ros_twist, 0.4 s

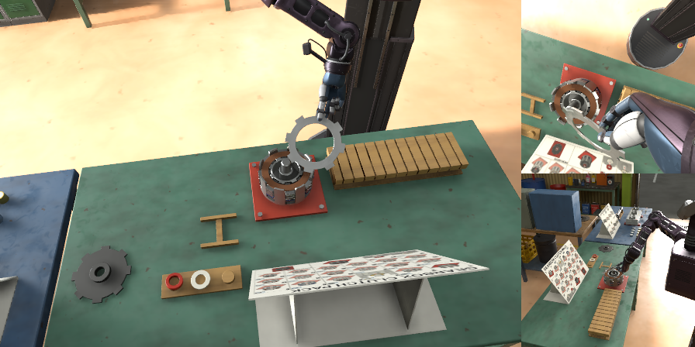R 489 -145 220, 92 -13 -38, -38 5 -92, 0, tips 12 33 105, 20 44 105, 4 43 105, -9 36 47, -18 35 43. Base. Camera 1153 -117 912, -56 -17 -81, -20 98 -6

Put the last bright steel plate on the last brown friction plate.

twist: {linear: {x: 0.020, y: -0.090, z: -0.047}, angular: {x: -0.02, y: -0.58, z: 0.46}}
gripper: {position: 0.000}
thumb: {thumb_x: 0.000, thumb_y: 0.000, thumb_z: 0.000}
index: {index_x: 0.000, index_y: 0.000, index_z: 0.000}
middle: {middle_x: 0.000, middle_y: 0.000, middle_z: 0.000}
ring: {ring_x: 0.000, ring_y: 0.000, ring_z: 0.000}
little: {little_x: 0.000, little_y: 0.000, little_z: 0.000}
cmd_vel: {linear: {x: 0.000, y: 0.000}, angular: {z: 0.000}}
